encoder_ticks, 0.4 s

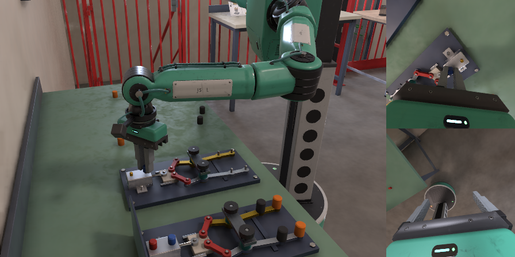R joints 94 64 -67 119 -74 112 -116, 456 -321 1144, -1 0 -100, -9 -100 0, 110. L joints 55 74 -51 72 80 -92 -131, 547 685 923, 0 0 -100, 81 -59 0, 14. Torso joints 626. Base. Camera 471 1393 1397, -5 -88 -47, -100 6 0
3118,2780,1289,3407,1204,3326,726,110,2673,2894,1464,2869,2962,1006,552,14,626,0,0,2048

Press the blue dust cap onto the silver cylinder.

3118,2777,1289,3405,1203,3326,727,110,2662,2889,1461,2862,2961,1020,550,0,626,0,0,2048
